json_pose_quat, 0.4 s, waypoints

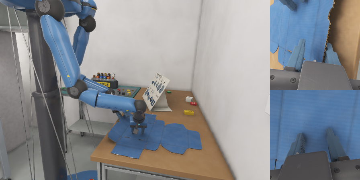R 466 -59 20, -5 47 -88, 99 11 0, 47. L 365 85 38, 59 -55 -60, -65 13 -75, 40. Base. Camera 512 -944 507, -8 96 -25, 100 9 3
{"right": {"position": [0.466, -0.059, 0.020], "rotation": [0.181, -0.649, -0.721, -0.163], "gripper": 0.047}, "left": {"position": [0.365, 0.085, 0.038], "rotation": [0.103, -0.494, 0.744, -0.437], "gripper": 0.040}, "base": [0.000, 0.000, 0.000]}

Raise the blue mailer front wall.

{"right": {"position": [0.465, -0.058, 0.018], "rotation": [0.183, -0.649, -0.720, -0.163]}, "left": {"position": [0.367, 0.085, 0.036], "rotation": [0.103, -0.494, 0.742, -0.441], "gripper": 0.000}}
